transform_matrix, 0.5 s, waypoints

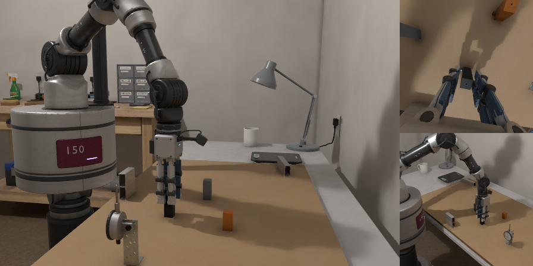R 530 110 63, 0 0 -100, 67 -74 0, 36. Camera 1312 -349 373, -80 57 -17, 58 82 1
matrix: 0.738 0.675 0.000 0.530 0.675 -0.738 -0.002 0.110 -0.001 0.001 -1.000 0.063; gripper: 0.036

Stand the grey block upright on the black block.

matrix: 0.738 0.675 0.000 0.529 0.675 -0.738 -0.002 0.113 -0.002 0.002 -1.000 0.094; gripper: 0.060
